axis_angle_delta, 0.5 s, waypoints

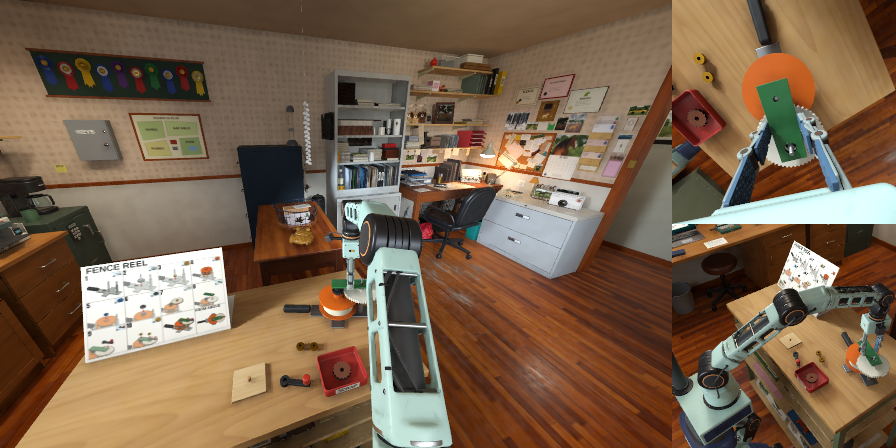R 621 -232 158, 0 0 -100, 91 -42 0, 47. Camera 5 98 682, 84 -37 -39, -40 -92 0

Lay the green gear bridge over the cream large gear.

position: 0.0 0.0 -0.4; rotation: 0.06 -0.33 0.94 0.7; gripper: 3.4
